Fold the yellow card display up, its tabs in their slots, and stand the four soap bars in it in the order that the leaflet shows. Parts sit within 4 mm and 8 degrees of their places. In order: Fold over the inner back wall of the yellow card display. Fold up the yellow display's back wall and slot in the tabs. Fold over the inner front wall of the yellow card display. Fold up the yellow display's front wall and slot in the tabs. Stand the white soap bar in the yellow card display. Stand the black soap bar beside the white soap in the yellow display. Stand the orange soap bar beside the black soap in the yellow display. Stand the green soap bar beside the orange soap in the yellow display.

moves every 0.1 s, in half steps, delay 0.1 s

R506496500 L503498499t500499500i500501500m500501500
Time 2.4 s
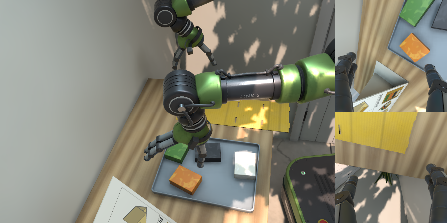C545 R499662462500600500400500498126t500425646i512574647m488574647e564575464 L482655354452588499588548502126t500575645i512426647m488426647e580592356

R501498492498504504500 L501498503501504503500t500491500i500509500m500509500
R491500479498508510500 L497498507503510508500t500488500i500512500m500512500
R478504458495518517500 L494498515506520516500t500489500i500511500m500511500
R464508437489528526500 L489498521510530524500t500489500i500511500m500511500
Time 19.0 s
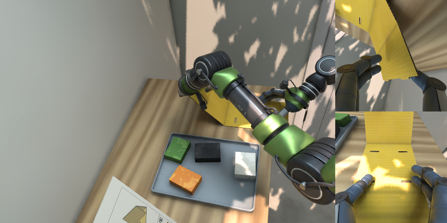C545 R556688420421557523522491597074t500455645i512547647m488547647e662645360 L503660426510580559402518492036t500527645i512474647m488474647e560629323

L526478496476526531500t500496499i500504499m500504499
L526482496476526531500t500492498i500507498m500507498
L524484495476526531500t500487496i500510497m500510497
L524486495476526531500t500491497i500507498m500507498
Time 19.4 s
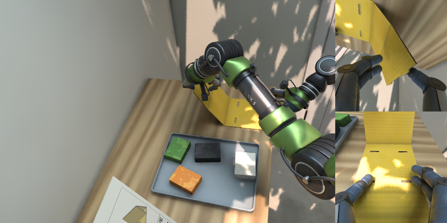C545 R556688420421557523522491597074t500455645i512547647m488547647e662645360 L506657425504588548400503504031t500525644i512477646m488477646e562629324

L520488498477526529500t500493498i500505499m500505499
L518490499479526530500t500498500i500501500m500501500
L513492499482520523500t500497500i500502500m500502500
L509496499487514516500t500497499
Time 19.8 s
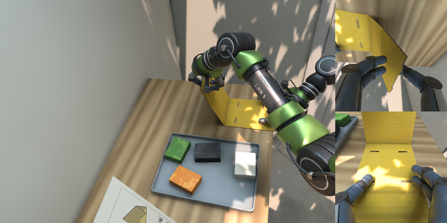C545 R556688420421557523522491597074t500455645i512547647m488547647e662645360 L510655425494593535403485521015t500516642i512484644m488484644e565629326

L504498500494508510500t500492498i500507499m500507499
hold
Lt500494499i500506499m500506499
Lt500495499i500506499m500505499
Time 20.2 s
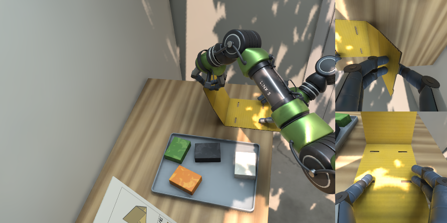C545 R556688420421557523522491597075t500455645i512547647m488547647e662645360 L510655425490594532406481527005t500511641i512488644m488489643e566629326

Lt500494499
Li500507498m500503499
Lt500493498i500507498m500503500
Li500508498m500504500
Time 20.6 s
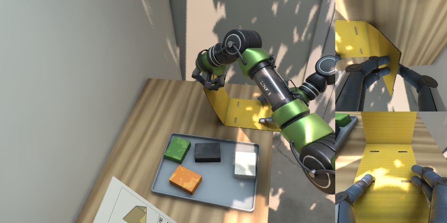C545 R556688420421557523522491597075t500455645i512547647m488547647e662645360 L510655425490594532406481527002t500510642i512489644m488492643e566629326

Lt500493497
Lt500492497i500508497m500504499
Lt500491497i500509497
hold
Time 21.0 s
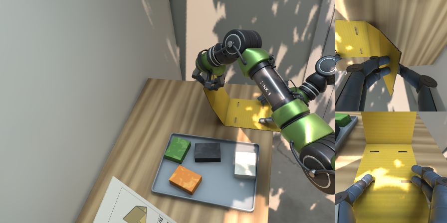C545 R556688420421557523522491597075t500455645i512547647m488547647e662645360 L510655425490594532406481527001t500510643i512489645m488493644e566629326

Lt500491496m500505498
Lt500490496
L503500499
L505500498499500502500
L512500496500500504500
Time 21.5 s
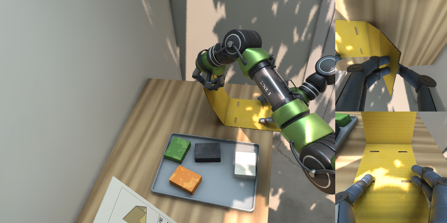C545 R556688420421557523522491597075t500455645i512547647m488547647e662645360 L510654425490594532406481527001t500509643i512490645m488493644e566629326

L518500494501500507500
L523500492502500510500
L525500491502500510500
L530502491502500510500
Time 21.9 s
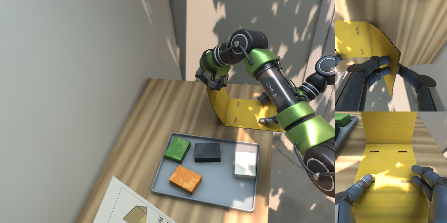C545 R556688420421557523522491597075t500455645i512547647m488547647e662645360 L513654424486594532406477527000t500509643i512490645m488493644e568631325

L537504489504500510500
L549506486504500512500
L562510481505500515500
L571512480504500517500
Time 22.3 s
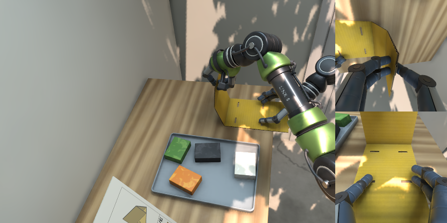C545 R556688420421557523522491597075t500455645i512547647m488547647e662645360 L519654422480592534408471526000t500509643i512492644m488494643e572633321

L571516480505500519500
L552524485505500519500
L523538492505500519500i500506498m500507498
L491552501504500517500
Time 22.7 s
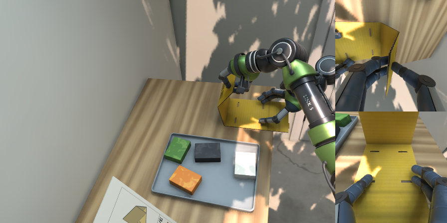C545 R556688420421557523522491597075t500455645i512547647m488547647e661645360 L529657419470588537412459525000t500507642i512493645m488491645e580638313

L474562506505500515500
L466562508504500510500m500510496
L469552507502500505500
L474530506498500495500t500496499i500503499m500506498
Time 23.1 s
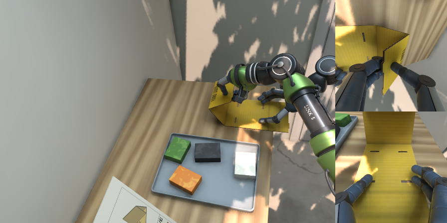C545 R556688420421557523522491597075t500455645i512547647m488547647e661645360 L525665421464585539415453524000t500507642i512493645m488489646e580639311

L476502505494500482500t500499500i500501500m500501500
L476484505493500471500t500501500i500499500m500500499
L474474506491500464500t500503500i500498499m500498499
L469474507490500461500t500501500i500500499m500501499
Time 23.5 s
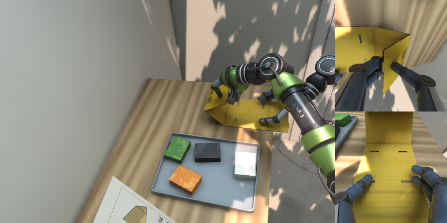C545 R556688420421557523522491597075t500455645i512547647m488547647e661645360 L521666422472589536411462525001t500508642i512491646m488488647e577638314

L466480508487500458500t500501500i500499500m500499500
L466486508488500456500t500509501i500490501m500492500
L466492509487500453500t500523502i500480501m500483500
L466498508487500453500t500517503i500489501m500492501
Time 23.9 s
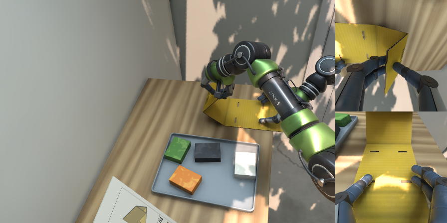C545 R556688420421557523522491597075t500455645i512547647m488547647e662645360 L516664423494595530405485527012t500514643i512486646m488484646e570633322

L469504507487500453500t500521501i500487500m500488500
L474508504488500456500t500508500i500494500m500494500
L479510504491500464500t500511500i500486500m500487500
L486506503493500475500t500513500i500481500m500481500
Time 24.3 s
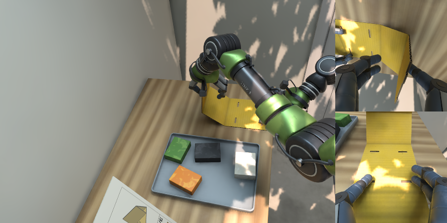C545 R556688420421557523522491597075t500455645i512547647m488547647e662645360 L512665424521595522405514527049t500536645i512470646m488470646e558622332

Lt500513500i500483500m500483500
L498500499t500508500
L499498497501500498500i500495500
L501500498
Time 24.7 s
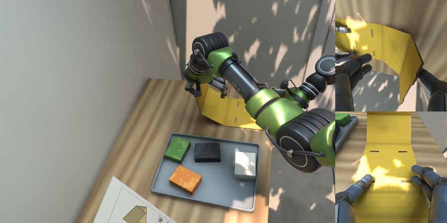C545 R556688420421557523522491597075t500455645i512547647m488547647e662645360 L511665425526594521406520527076t500548645i512455646m488454647e555620334

hold
hold
L501502498499500493500
L501504498495500485500t500502500i500498500m500498500
L501506498493500475500
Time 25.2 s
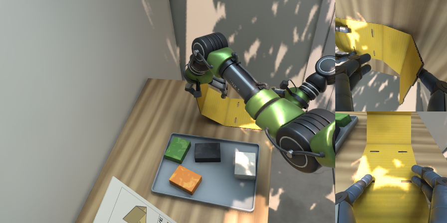C545 R556688420421557523522491597075t500455645i512547647m488547647e662645360 L511665424527594521406521527077t500548645i512453646m488453646e555620334

L502510496490500468500i500498500m500498500
L502514496489500463500
L499518497489500463500t500503500i500496500m500496500
L494524498493498471500t500504500i500495500m500495500
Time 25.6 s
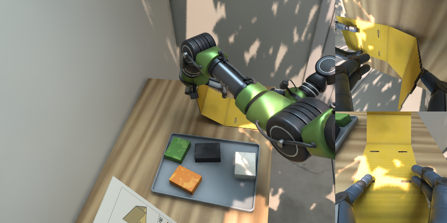C545 R556688420421557523522491597075t500455645i512547647m488547647e662645360 L511667424542589516411537525081t500550645i512452647m488452646e550614337

L494530498i500497500m500497500
L502532496499500491500t500505500i500495500m500495500
L513528495499500497500i500497500m500497500
L532516492501500503500t500506500i500494500m500494500
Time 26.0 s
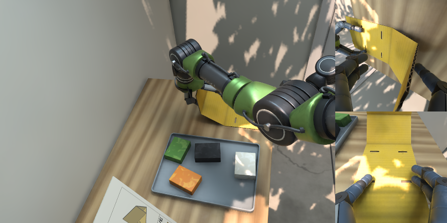C545 R556688420421557523522491597075t500455645i512547647m488547647e662645360 L511672424554583514417550524091t500555645i512446647m488446647e544606341

L547500487502500510500t500503500i500497500m500497500
L557486483506500518500t500505500i500495500m500495500
L561478480507500525500
L561478480508500532500
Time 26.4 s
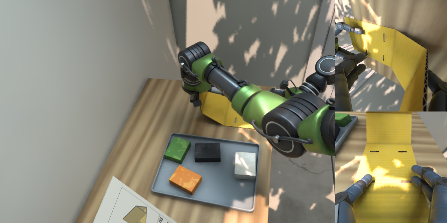C545 R556688420421557523522491597075t500455645i512547647m488547647e662645360 L517673423550586515414546524100t500560645i512442647m488442647e550614337

L560480482508500534500t500501500
L565478480507500525500
L574474479
L578472479499500497500t500499501
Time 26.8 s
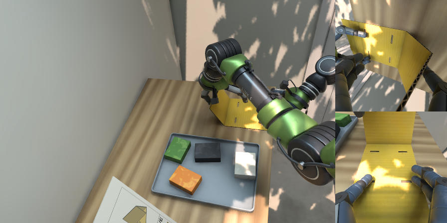C545 R556688420421557523522491597075t500455645i512547647m488547647e662645360 L526670420534592519408529526106t500563645i512440647m488440647e562626328

L576476480495500485500
L564482481493500480500t500498501
L547488485495502481500t500497501
L530492491495502485500
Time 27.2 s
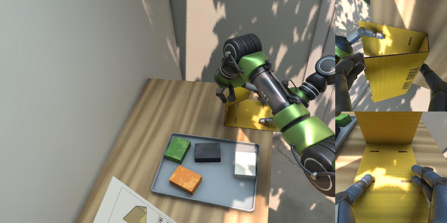C545 R556688420421557523522491597075t500455645i512547647m488547647e662645360 L539666416539590518409534525106t500564646i512440647m488440647e567630325

Lt500497501
Lt500497500
Lt500497500
hold
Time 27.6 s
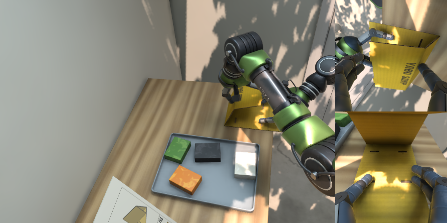C545 R556688420421557523522491597075t500455645i512547647m488547647e662645360 L542665415543589516411539525105t500562646i512440647m488440647e567630325

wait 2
L501500498
hold
L499502497
Lt500499500
hold
L500500500
hold
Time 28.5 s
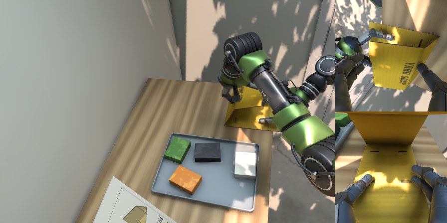C545 R556688420421557523522491597075t500455645i512547647m488547647e662645360 L542665415544589516411539525103t500560646i512440647m488440647e567630325

hold
L497498501500500496500t500498500i500501500m500502500
L491498501498500488500t500494501i500505501m500505501
L484496502495500481500
L479496504493500475500t500494501m500504501
